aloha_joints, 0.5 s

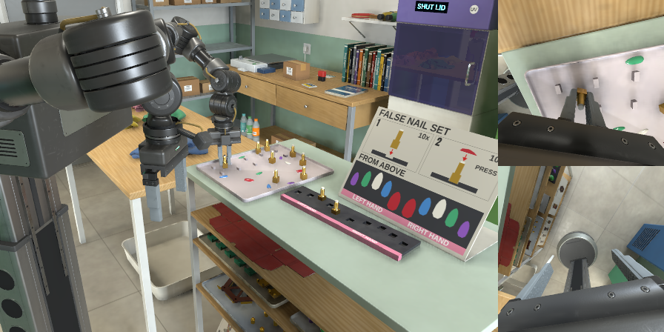R joints 104 20 -90 138 -84 12 -152, 362 -135 1097, 0 0 -100, 0 -100 0, 110. L joints 83 91 -120 115 -56 -14 44, 261 555 878, 0 0 -100, 91 41 0, 17. Torso joints 828. Base. Camera 685 -816 1489, -22 89 -40, 97 23 -1
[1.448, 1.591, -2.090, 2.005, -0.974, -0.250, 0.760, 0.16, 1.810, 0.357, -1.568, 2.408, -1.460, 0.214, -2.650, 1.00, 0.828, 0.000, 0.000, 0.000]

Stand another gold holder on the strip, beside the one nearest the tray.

[1.518, 1.585, -1.979, 2.068, -1.158, -0.211, 0.889, 0.08, 1.808, 0.360, -1.569, 2.405, -1.460, 0.213, -2.655, 1.00, 0.828, 0.000, 0.000, 0.000]
